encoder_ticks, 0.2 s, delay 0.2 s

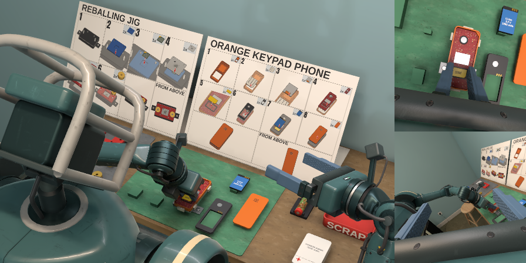R joints 21 40 28 118 -57 88 -9, 364 -255 359, 24 97 -7, 90 -25 -35, 110. L joints 61 22 -76 105 -141 92 76, 483 40 46, 45 0 -89, 0 -100 1, 25. Torso joints 381. Camera -431 -522 1105, 67 39 -63, 49 -87 -1
2287,2500,2367,3386,1400,3047,1942,110,2741,2301,1185,3248,439,3098,2908,25,381

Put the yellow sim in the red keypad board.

2287,2500,2367,3386,1400,3047,1942,110,2741,2301,1185,3248,439,3098,2908,40,381
